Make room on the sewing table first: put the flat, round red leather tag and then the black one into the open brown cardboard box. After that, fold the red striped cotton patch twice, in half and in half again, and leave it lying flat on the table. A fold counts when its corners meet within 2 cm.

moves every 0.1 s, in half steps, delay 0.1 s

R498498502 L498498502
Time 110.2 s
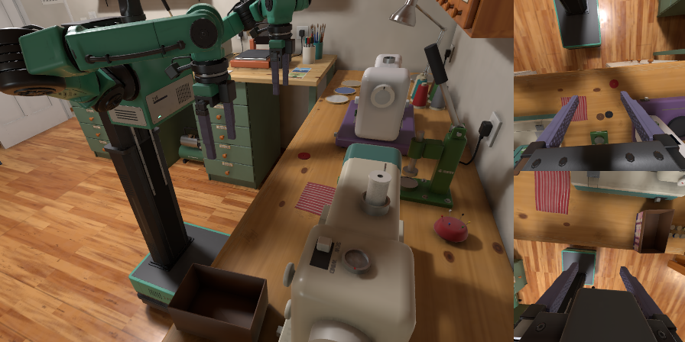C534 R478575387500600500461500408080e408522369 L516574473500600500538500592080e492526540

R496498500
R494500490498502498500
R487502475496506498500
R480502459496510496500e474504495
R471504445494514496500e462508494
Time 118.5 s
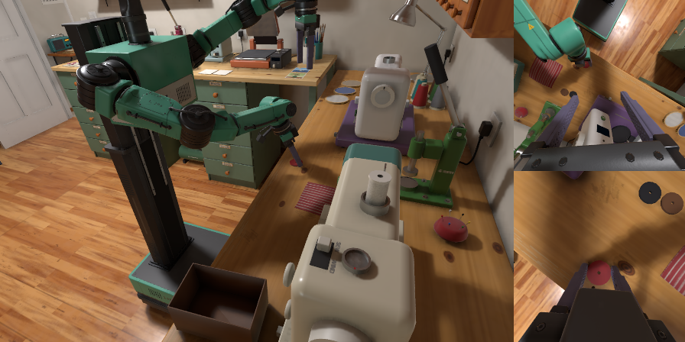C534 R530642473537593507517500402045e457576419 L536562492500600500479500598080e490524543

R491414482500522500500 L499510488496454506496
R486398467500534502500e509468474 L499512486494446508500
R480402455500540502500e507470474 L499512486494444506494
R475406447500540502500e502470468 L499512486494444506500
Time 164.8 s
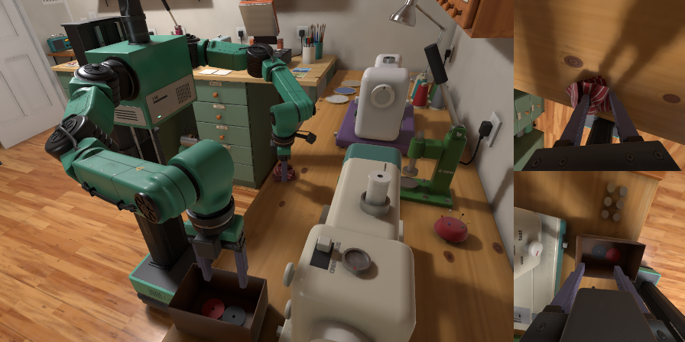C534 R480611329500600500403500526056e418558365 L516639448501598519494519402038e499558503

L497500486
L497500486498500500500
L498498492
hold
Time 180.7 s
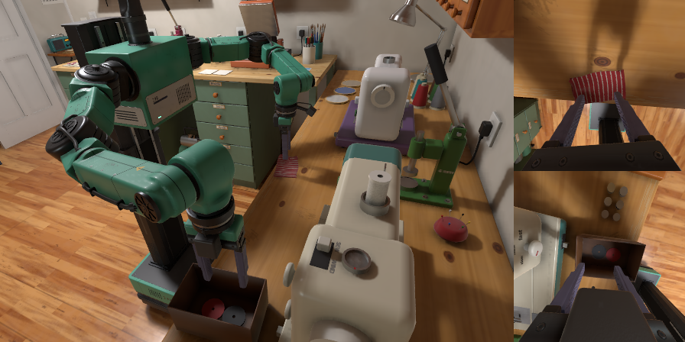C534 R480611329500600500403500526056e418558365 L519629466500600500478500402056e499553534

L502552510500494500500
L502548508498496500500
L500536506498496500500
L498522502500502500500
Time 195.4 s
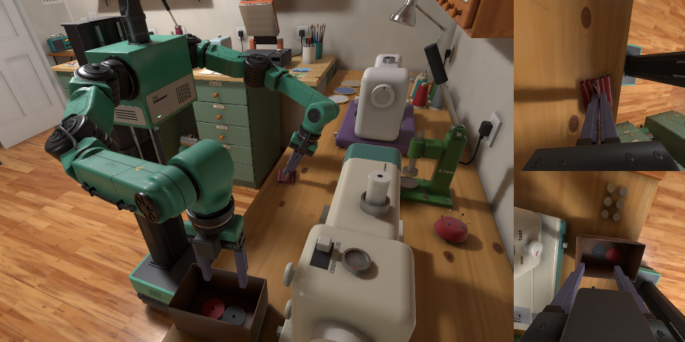C534 R480611329500600500403500526056e418558365 L517639450460591508411459519003e497564498

L502496502500500500517
L502494502
L504492502500500498500
L514490499498500494500
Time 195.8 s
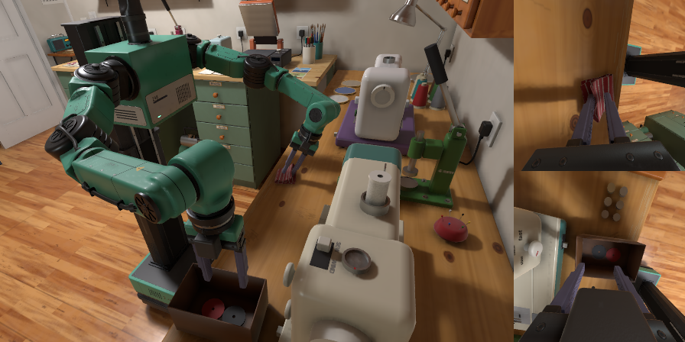C534 R480611329500600500403500526056e418558365 L519638449460591509411459519020e496564497

L522486499497500488500
L526478497495500482500
L524472499495500478504
L520458503495500474500
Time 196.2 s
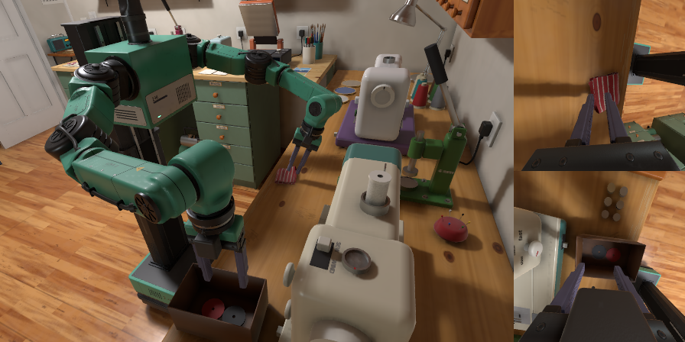C534 R480611329500600500403500526056e418558365 L524634448472596506406471520024e498560501

L511446512493500470518
L497440526493500472500
L486438541495498478518
L480436547497500482500e498454574
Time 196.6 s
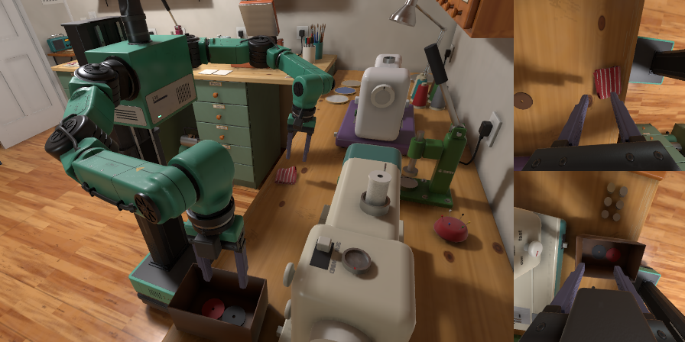C534 R480611329500600500403500526056e418558365 L524622453492600502402492520060e501550518

L482442545497500484500e493458564
L487464529498500490500
L495486512
hold
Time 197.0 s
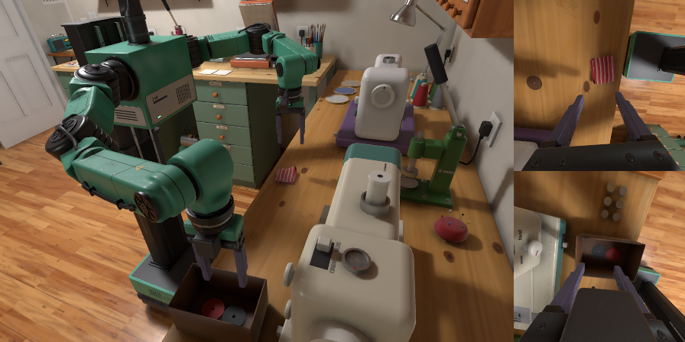C534 R480611329500600500403500526056e418558365 L522614459501600499402501520060e500544528

hold
hold
hold
hold
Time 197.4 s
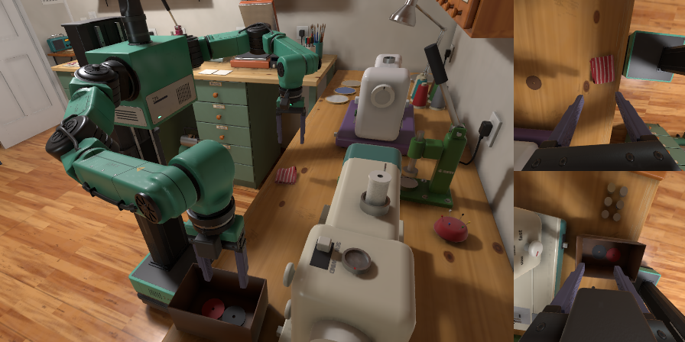C534 R480611329500600500403500526056e418558365 L522614459500600500402500520060e500544528

hold
hold
hold
hold
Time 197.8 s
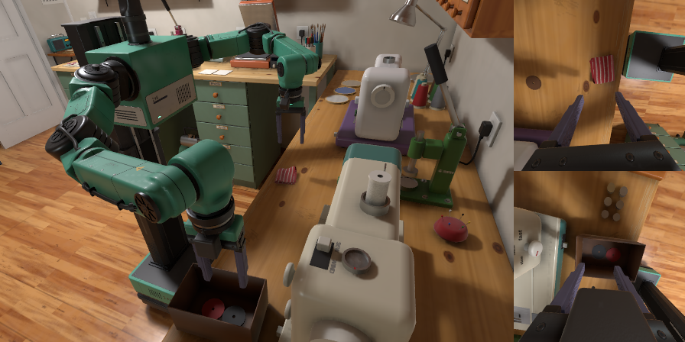C534 R480611329500600500403500526056e418558365 L522614459500600500402500520060e500544527

hold
hold
hold
hold
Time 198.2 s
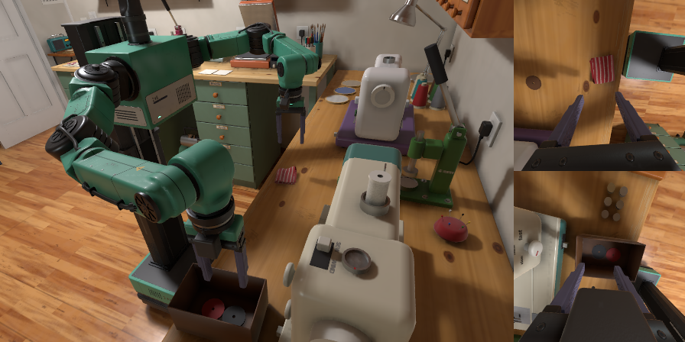C534 R480611329500600500403500526056e418558365 L522614459500600500402500520060e500544527

done
